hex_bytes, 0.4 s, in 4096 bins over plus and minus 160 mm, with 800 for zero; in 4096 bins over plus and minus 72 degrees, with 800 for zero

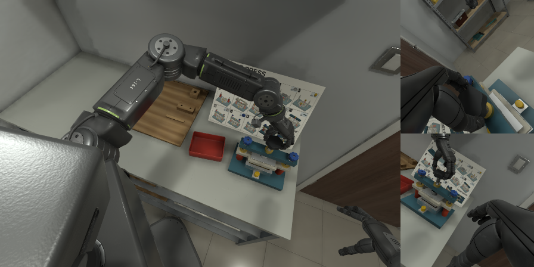R 375 502 52, -21 96 19, 31 -12 94, 81, tips 13 -10 103, 18 89 104, 3 90 105, -11 90 102, -24 88 86. L 279 540 327, -2 100 2, -89 -2 45, 46, tips 14 -10 105, 20 -68 105, 5 -68 105, -8 -34 50, -17 -33 45. Base. Camera 753, 3 83 55, 100 -4 0

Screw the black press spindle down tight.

80080080080080080000080080080080080080080080080080080080080080080080380180C7F67FF63160A7F88C38187FD79A8047FE7768158018028117FC7FF811800800800
